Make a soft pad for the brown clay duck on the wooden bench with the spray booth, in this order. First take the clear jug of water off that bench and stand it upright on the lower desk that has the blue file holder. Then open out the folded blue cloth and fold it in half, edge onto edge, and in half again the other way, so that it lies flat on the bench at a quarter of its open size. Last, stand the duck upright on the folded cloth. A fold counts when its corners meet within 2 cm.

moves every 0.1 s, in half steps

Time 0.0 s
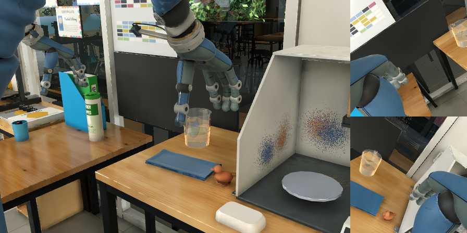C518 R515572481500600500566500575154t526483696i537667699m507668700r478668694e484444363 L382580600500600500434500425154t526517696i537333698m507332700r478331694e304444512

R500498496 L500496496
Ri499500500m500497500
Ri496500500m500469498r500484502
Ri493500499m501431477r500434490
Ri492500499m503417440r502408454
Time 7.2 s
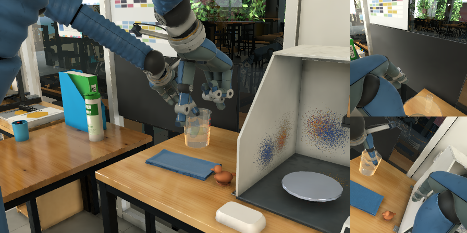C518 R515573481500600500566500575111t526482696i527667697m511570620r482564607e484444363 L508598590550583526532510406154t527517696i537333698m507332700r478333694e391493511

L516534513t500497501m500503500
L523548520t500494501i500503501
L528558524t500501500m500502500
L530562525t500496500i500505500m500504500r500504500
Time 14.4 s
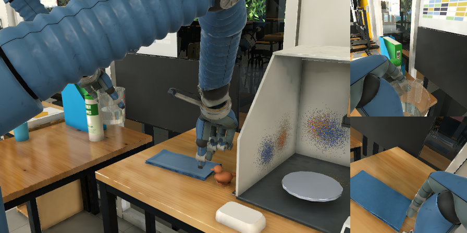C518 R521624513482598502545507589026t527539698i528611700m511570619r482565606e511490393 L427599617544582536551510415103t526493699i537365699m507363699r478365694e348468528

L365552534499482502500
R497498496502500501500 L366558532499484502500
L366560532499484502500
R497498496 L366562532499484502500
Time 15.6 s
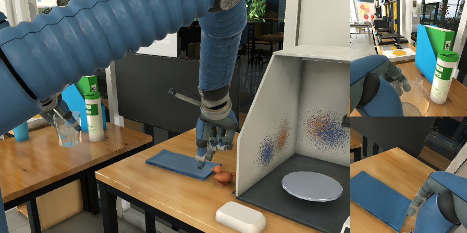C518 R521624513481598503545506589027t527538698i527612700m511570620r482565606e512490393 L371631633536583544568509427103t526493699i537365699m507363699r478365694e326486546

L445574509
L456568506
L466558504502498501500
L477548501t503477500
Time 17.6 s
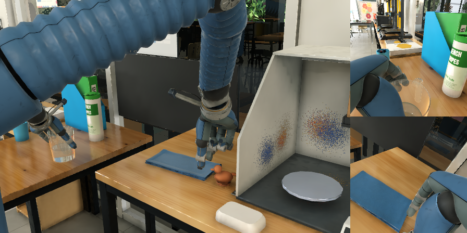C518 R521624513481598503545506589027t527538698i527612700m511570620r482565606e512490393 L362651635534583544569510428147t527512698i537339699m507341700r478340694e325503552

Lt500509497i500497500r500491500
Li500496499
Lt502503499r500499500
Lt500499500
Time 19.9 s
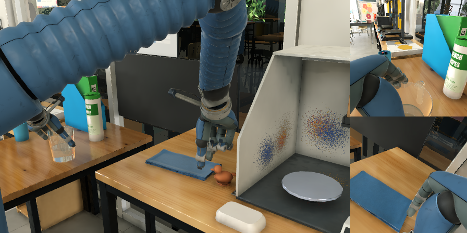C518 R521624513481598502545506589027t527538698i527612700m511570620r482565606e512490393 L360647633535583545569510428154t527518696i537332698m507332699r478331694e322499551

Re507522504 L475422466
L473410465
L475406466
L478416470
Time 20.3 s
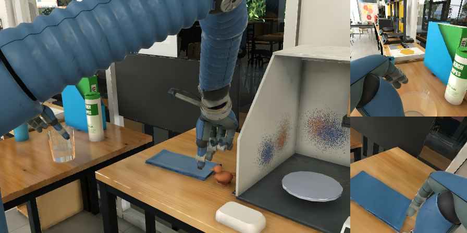C518 R521624513481598502545506589027t527538698i527612700m511570620r482565606e512491392 L356634628535582545569510428154t527518696i537332698m507332699r478331694e316487547

L483436477
hold
hold
L497492496500500500500
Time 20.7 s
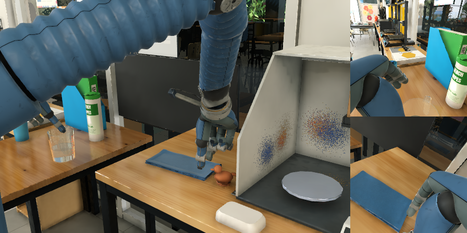C518 R521624513481598503545506589027t527538698i527612700m511570620r482565606e512491393 L354627626535583544569510428154t527518696i537332698m507332699r478331694e313480544

hold
hold
hold
hold
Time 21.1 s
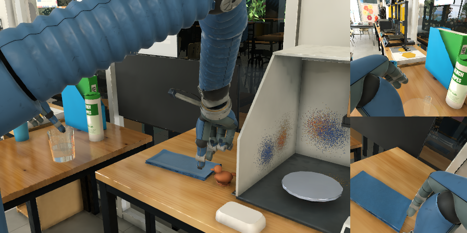C518 R521624513481598503545506589027t527538698i527612700m511570620r482565606e512491393 L354626625535583544569510428154t527518696i537332698m507332699r478331694e313480544

hold
L504496497
L505496496
hold
hold
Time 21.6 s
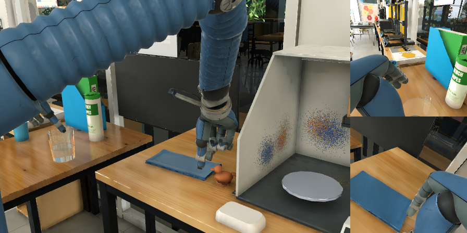C518 R521624513481598503545506589027t527538698i527612700m511570620r482565606e512491393 L355626625535583545569510428154t527518696i537332698m507332699r478331694e313480544

hold
hold
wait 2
Li498500500m500510500r500502500
Li495500500m500551491r500532500
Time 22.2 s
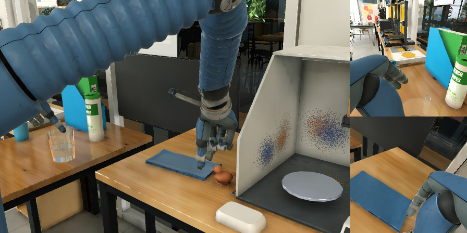C518 R521624513481598503545506589027t527538698i527612700m511570620r482565606e512491393 L355626625535583544569510428154t527518696i536332698m507341699r478335694e313480544

Li492501499m502585457r501581478
Li492500499m503575430r503591439
Lm504537443r503559420
Lm502510472r503519443
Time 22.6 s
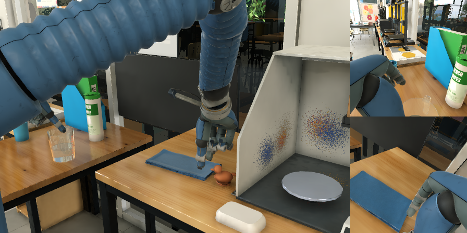C518 R521624513481598503545506589027t527538698i527612700m511570620r482565606e512491393 L355626625535583544569510428112t527518696i527333697m510429629r481435620e313480544

Lm501503489
Lm500501492r500500493
Lr500500497
hold
hold
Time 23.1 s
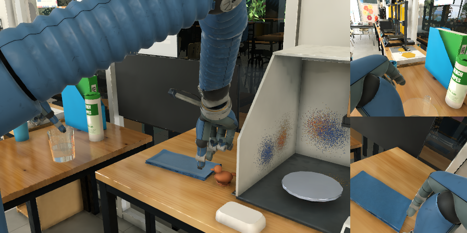C518 R521624513481598503545506589027t527538698i527612700m511570620r482565606e512491393 L355626625535583544569510428111t527518696i527333697m511430620r482436607e313480544

L506486497500504500500t500486502i500515503
L514476496499508502500t500481502i500520503
L528458495498514504500t500484501i500517501
L541444491499520506500t500488500i500511500
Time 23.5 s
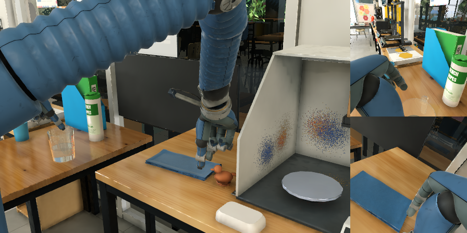C518 R521624513481598502545506589027t527538698i527612700m511570620r482565606e512491392 L357623625536583542565510425081t527498698i527354700m511430620r482436607e313478543

L558434481497526510500t500487500i500511500
L574434472496534511500t500486500i500512500
L589440457495538513500t500488500i500511500
L599452444495542513500t500490500i500511500
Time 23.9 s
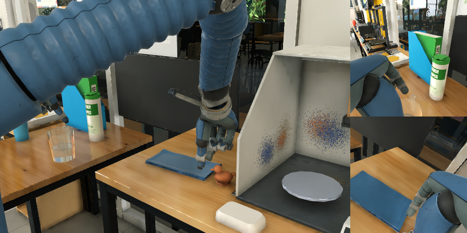C518 R521624513481598502545506589027t527538698i527612700m511570620r482565606e512491392 L367615622537586535553511416059t527484698i527367700m511430620r482436607e315469537

L606466430495542513500t500491500i500512500
L612482420495544513500t500491500i500512500
L616492413495544513500t499491500i500512500
L617496411495544513500t500491500i500505500
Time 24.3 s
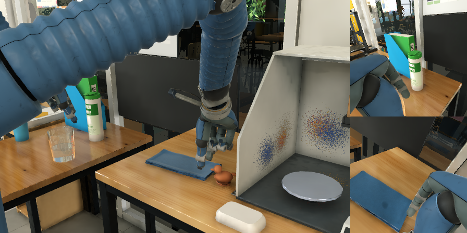C518 R521624513481598502545506589027t527538698i527612700m511570620r482565606e512491393 L386612609537590523529512405038t526471698i527384700m511430619r482436607e323463532

L618498409495546513500t500491500i500506500
L619500408495546513500t501495499i501509499m500500499r500500499
L618502409493546512500t500497500i500503500m500500501r500499500e565498481
L620504408493544512500t500498500r500500501
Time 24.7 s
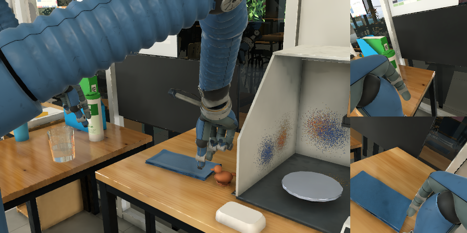C518 R521624513481598503545506589027t527538698i527612700m511570620r482565606e512491393 L404613594534593512505511401028t527464698i528389700m511431619r482435606e333461527

L620506413494544511500r500500501
L622508414494544511500
L622510414494544511500
L623512417493546512500
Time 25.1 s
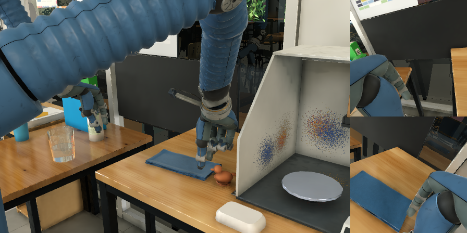C518 R521624513481598503545506589027t527538698i527612700m511570620r482565606e512491393 L422615581529596501481507402028t527463698i527387700m511430620r482435607e344460523

L626514416495546513500
L625516418496544511500
L626516416496544511500
R496496498 L625518418494544511500
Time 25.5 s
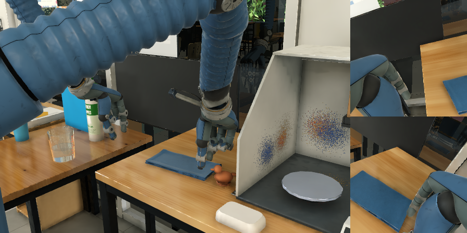C518 R521624513481598503545506589027t527538698i527612700m511570620r482565606e512490393 L439618570522597493460502408028t527463698i527387700m511430620r482435607e358462517

L624516419494544511500
L617514423495542509500
L604514431498536508500
L587510440499530506500
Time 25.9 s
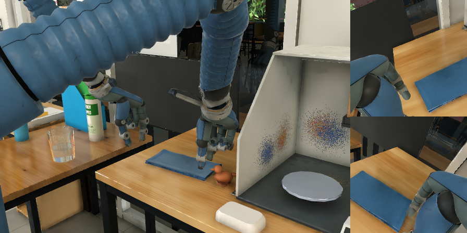C518 R521624513481598503545506589027t527538698i527612700m511570620r482565606e512490393 L459622556511598486439495421028t527463698i527387700m511430620r482435607e371466510

L566508454498522504500
L548504467499516502500
L527500483
hold
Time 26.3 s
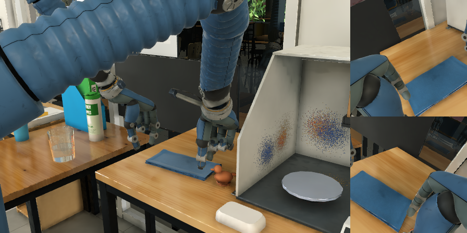C518 R521624513481598503545506589027t527538698i527612700m511570620r482565606e512490393 L466623551507598484432493427028t527463698i527387700m511430620r482435607e377468506

hold
L498496499
hold
hold
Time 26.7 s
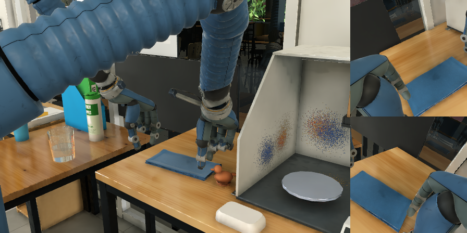C518 R521624513481598503545506589027t527538698i527612700m511570620r482565606e512490393 L467623551508598484432494427028t527463698i527387700m511430620r482435607e377469507

hold
hold
L495498502
L494498503
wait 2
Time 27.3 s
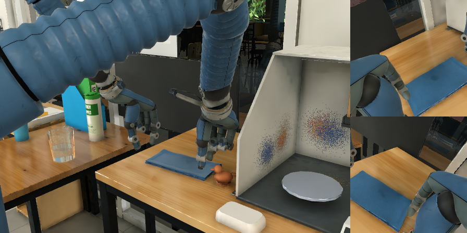C518 R521624513481598503545506589027t527538698i527612700m511570620r482565606e512490393 L467623551509598484432494427028t527463698i527387700m511430620r482435607e377469508

hold
hold
R494506506498500495500 L504508502
R492518514495500488500 L511522506
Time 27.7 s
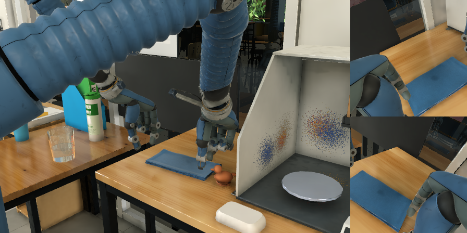C518 R521624513482598502545506589028t527538698i527612700m511570620r482565606e512490393 L467623551509598484432494427028t527463698i527387700m511430620r482435607e377469508

R487536527492498482500e456508590 L519542511
R483550539488498475500e438510614 L526556514
R484560542486498472500e429520625 L528564515
R484560542486498472500e427526622 L529562514
